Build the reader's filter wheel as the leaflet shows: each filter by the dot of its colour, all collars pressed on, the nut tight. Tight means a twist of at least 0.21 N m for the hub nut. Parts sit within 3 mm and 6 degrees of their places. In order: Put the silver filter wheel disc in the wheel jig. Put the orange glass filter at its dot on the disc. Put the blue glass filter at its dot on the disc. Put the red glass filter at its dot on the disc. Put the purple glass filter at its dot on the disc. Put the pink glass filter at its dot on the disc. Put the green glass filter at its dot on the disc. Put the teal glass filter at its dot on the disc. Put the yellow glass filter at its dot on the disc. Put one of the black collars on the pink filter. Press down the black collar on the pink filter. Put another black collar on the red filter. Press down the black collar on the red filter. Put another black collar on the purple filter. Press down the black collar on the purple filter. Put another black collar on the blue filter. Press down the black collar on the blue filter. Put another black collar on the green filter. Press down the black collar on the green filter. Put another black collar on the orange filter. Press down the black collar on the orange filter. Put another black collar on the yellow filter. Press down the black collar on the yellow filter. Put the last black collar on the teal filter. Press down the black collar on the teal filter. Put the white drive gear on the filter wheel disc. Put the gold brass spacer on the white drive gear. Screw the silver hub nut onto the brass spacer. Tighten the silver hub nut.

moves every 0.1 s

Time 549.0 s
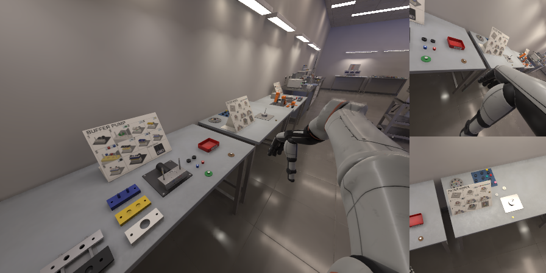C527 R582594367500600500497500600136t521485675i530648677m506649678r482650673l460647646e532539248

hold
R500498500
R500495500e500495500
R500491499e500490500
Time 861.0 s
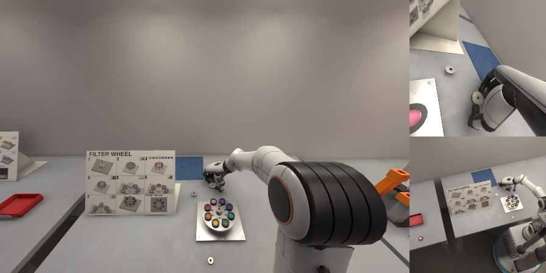C527 R512657392500600500432500573021t524538655i524598656m509562606r486557594l470555584e539541281

Ri500495500
Rt500498499i500499499m500500499r500500499
Rt500500499i500497499m500500497r500500497l500501498
R501500499t500501499m500499495r500500496l501500496
R501498499t500503499i500497499r500500496l501501496
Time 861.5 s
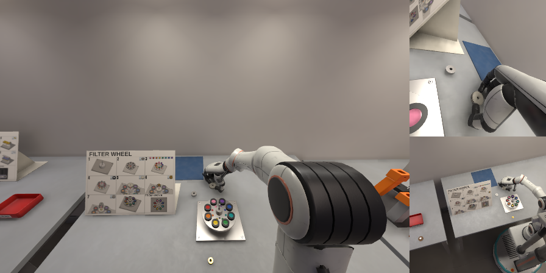C527 R512657392500600500432500573020t524538654i524597656m509562603r486557592l470556582e539541281

R501495499t500503499m500500495r500500496l501501496
R500492499m501500495r500500496l501501496
R500491499t500503499r500500496
R500491499i500497500m500500496r500501496l500501497
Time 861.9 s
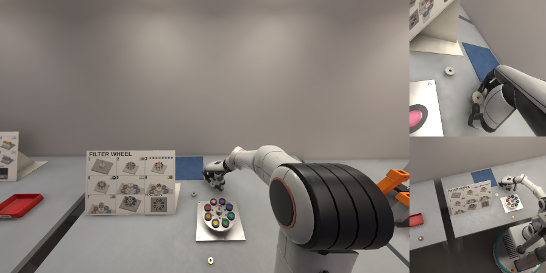C527 R512654392500600500432500573019t524538654i524596656m509561597r486557586l470557577e539541280

R500491500m500500496r500501496l500501497
Rm500501496
R501498499r499502498l500501498
Rt500503500m500502498r499502498
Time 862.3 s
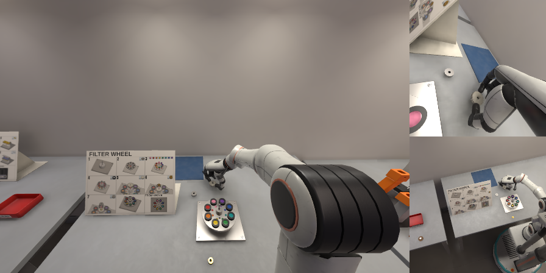C527 R512652392500600500432500573019t524538654i524596656m509562592r486558583l469558574e539541279

hold
R500498499
R501492494500499500500
R501485488500498500500
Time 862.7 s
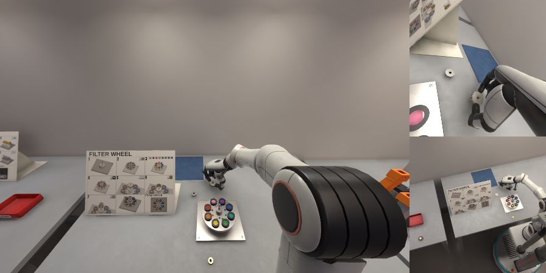C527 R512650390500600500431500573020t524538655i524596656m509563591r486559582l469559574e539540278

R502476478500497500500
R503471469500496500500
R504470464500496500500
R504472461499495500500
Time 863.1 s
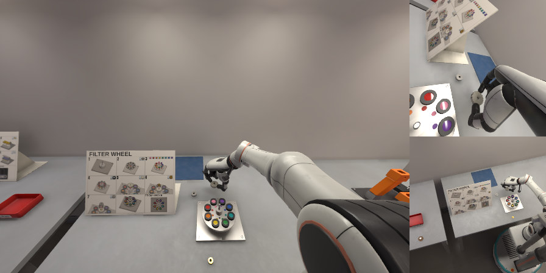C527 R513638377500600502427499569020t524538655i524596656m509563591r486559582l469559574e539538262

R505473460498495500500
R505474460498495500500
R504480458498494500500
R504486457498494500500
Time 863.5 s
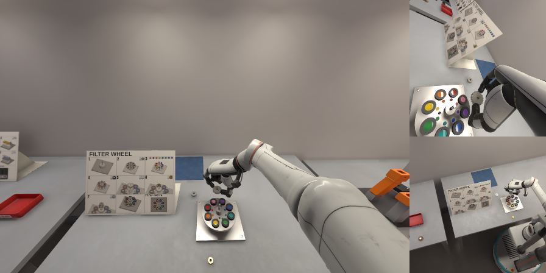C527 R515628359500600502422499563020t524538655i524596656m509563591r486559582l469559574e538539243

R504493460498495500500
R504499466498495500500
R503503474i501496499r500501500
R502503484497498500500
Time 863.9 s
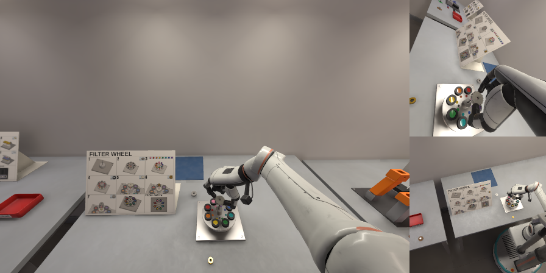C527 R516627347500600502419498558020t524538655i524596656m509563591r486559582l469559574e535543230

R501502493
hold
R500500500
hold
hold
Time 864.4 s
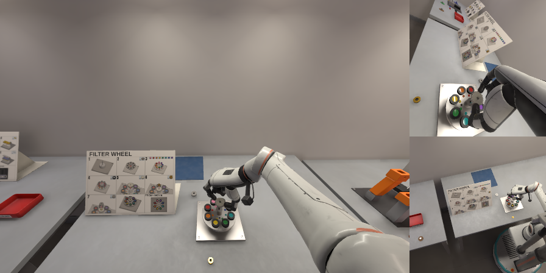C527 R516628344500600500418500558020t524538655i524596656m509563591r486560582l469559574e535543229

hold
hold
hold
R501500500
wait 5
Rt501504499
hold
hold
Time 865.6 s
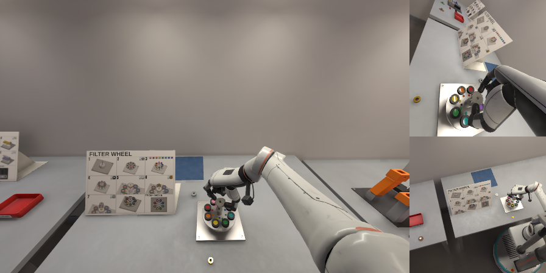C527 R516628344500600500418500558020t524538655i524596656m509563591r486560582l469559574e535543229

R500500501
R499500501
R499502501
R500503500
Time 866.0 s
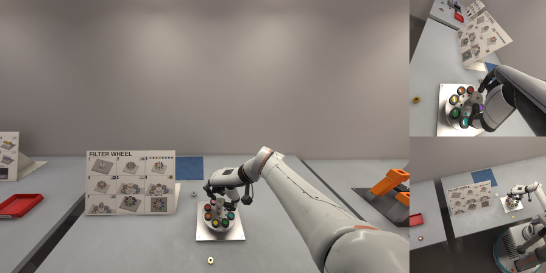C527 R516629345500600500418500558020t524538655i524596656m509563591r486560582l469559574e535542230

R501503500
R501503500501500500500
R500504500
R500504499
